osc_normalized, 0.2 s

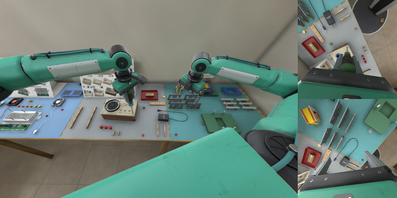R 425 -373 185, 0 0 -100, -94 -34 0, 110. L 478 -54 233, -3 -2 -100, -49 87 0, 29. Base. Head -20 49. Camera 129 -29 611, 62 -23 -75, -34 -94 0

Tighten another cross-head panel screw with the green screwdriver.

[0.000, 0.000, 0.000, 0.000, 0.000, 0.000, -1.00, 0.007, -0.012, 0.003, -0.001, -0.006, 0.683, 1.00, 0.000, 0.000, 0.000, 0.000, 0.000]
